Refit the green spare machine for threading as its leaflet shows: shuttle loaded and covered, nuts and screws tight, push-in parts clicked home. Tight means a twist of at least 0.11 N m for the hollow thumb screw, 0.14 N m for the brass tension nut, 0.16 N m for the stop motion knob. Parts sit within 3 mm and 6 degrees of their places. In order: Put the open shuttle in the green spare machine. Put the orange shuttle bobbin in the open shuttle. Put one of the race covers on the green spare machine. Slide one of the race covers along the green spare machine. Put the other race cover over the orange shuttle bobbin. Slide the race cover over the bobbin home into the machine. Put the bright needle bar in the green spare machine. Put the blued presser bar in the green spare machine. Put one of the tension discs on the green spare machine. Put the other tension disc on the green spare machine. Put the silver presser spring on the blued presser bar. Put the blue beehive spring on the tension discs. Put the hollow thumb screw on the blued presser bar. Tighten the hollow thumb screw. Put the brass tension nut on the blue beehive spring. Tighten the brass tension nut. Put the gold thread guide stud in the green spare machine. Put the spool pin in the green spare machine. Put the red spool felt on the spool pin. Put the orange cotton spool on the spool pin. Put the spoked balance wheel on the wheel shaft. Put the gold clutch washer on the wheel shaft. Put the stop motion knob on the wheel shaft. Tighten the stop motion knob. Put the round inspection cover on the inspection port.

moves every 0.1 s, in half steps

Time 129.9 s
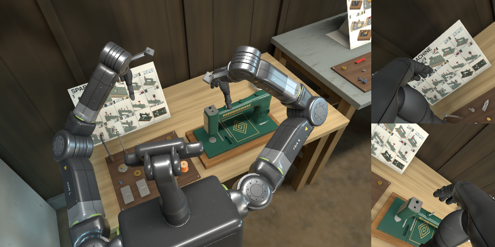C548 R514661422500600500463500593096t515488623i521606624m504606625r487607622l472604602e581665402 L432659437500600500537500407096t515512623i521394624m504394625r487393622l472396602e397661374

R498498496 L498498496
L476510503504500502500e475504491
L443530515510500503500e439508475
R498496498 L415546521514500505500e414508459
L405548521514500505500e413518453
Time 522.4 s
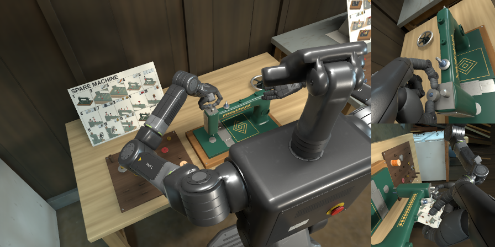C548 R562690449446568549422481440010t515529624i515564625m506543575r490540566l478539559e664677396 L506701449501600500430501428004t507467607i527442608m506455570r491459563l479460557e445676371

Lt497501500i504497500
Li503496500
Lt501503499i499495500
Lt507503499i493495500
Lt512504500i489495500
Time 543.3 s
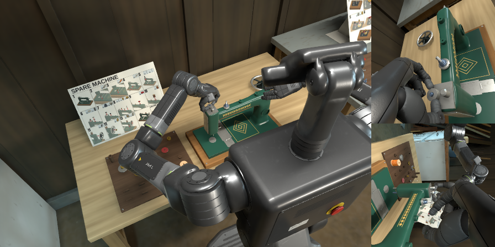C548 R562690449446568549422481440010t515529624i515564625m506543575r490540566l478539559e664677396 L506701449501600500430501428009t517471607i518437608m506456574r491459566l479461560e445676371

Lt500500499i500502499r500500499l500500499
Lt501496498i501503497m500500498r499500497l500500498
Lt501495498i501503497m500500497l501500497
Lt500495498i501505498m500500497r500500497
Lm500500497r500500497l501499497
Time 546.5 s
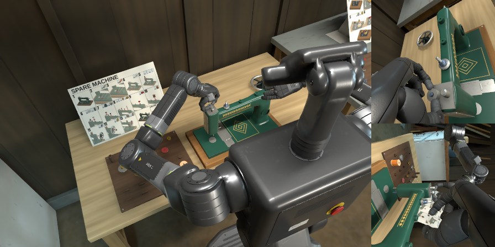C548 R562690449446568549422481440010t515529624i515564625m506543575r490540566l478539559e664677396 L506701449501600500430501428008t518470607i518438608m506455568r490459562l479459555e445676371

Lt497493497i504507497
Lt496492497i504507497
Lt496491497
Lt497491497i502508497
Lt498490497
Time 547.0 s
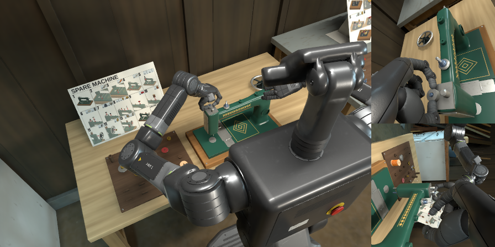C548 R562690449446568549422481440010t515529624i515564625m506543575r490540566l478539559e664677396 L506701449501600500430501428007t512469607i524440608m506455569r490459563l478459556e445676371

Lt497497499i502501500
Lt497500499i503498500
Lt497501499i504496500
Lt499502499i501496500
Lt504503500i496495500
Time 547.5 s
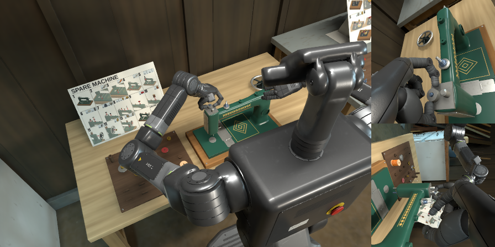C548 R562690449446568549422481440010t515529624i515564625m506543575r490540566l478539559e664677396 L506701449501600500430501428008t506469606i530438608m506455569r490459563l478459556e445676371

Lt510503500i491496500
L498498496t512502500i489497500
Lt509500500i492500500
Lt505497499i497504499
Lt501494499i500508499
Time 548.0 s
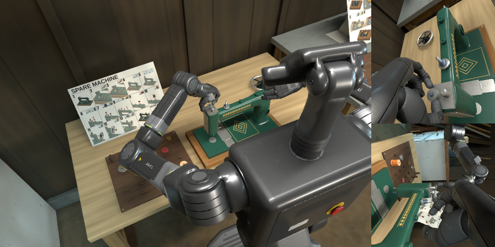C548 R562690449446568549422481440010t515529624i515564625m506543575r490540566l478539559e664677396 L506701449501600500430501428011t519472606i518435608m506455569r490459563l478459556e445676371

Lt500492498i501509498
Lt498493498
Lt498493498i502506498
Lt497493498
Lt497493498i504507498
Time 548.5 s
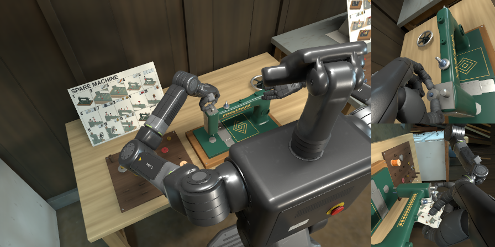C548 R562690449446568549422481440010t515529624i515564625m506543575r490540566l478539559e664677396 L506701449501600500430501428008t517470607i519438608m506455569r490459563l478459556e445676371

Lt496492497
Lt496492497i503507497
Lt497491497i502507497
Lt498491498i502508497
hold
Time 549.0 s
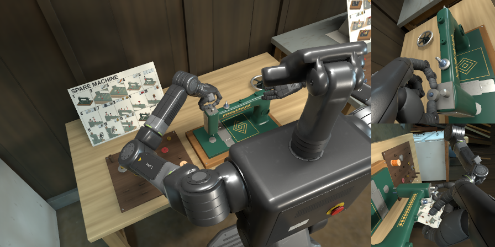C548 R562690449446568549422481440010t515529624i515564625m506543575r490540566l478539559e664677396 L506701449501600500430501428006t511469607i525440608m506455569r490459563l478459556e445676371

Lt497499500i503500500
Lt496501499i503497500
Lt497502499i502496500
Lt502503500i498495500
Lt508503500i493495500
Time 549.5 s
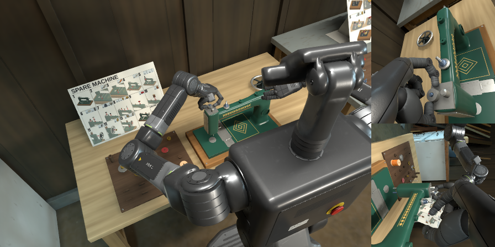C548 R562691449446568549422481440010t515529624i515564625m506543575r490540566l478539559e664677396 L506701449501600500430501428008t506470607i529438608m506455569r490459563l478459556e445676371

Lt512503500i489496500
Lt511501500
Lt506499499i495502499
Lt502495499i499506499
Lt501492498i501509498
